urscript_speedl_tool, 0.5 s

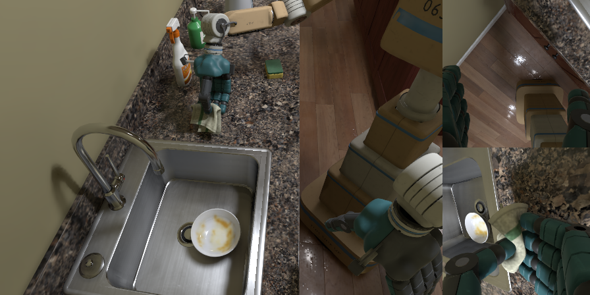R -97 692 764, -16 87 -47, 27 50 82, 4, tips 0 -14 177, 43 16 182, 14 16 182, -14 16 182, -43 16 182. L 253 613 200, 0 100 0, -58 0 82, 156, tips 0 97 180, 43 -93 183, 14 -93 183, -14 -93 183, -43 -93 183. Camera 1650, -6 77 64, 100 8 0

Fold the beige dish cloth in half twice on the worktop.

speedl(in_tool([0.001, 0.021, -0.004, 0.00, 0.00, 0.00]), a=5) # right
rq_move(255) # right
set_thumb([0.000, 0.000, 0.000]) # right
set_index([0.000, 0.000, 0.000]) # right
set_middle([0.000, 0.000, 0.000]) # right
set_ring([0.000, 0.000, 0.000]) # right
set_little([0.000, 0.000, 0.000]) # right
speedl(in_tool([0.000, 0.000, 0.000, 0.00, 0.00, 0.00]), a=5) # left
rq_move(0) # left
set_thumb([0.000, 0.000, 0.000]) # left
set_index([0.000, 0.000, 0.000]) # left
set_middle([0.000, 0.000, 0.000]) # left
set_ring([0.000, 0.000, 0.000]) # left
set_little([0.000, 0.000, 0.000]) # left
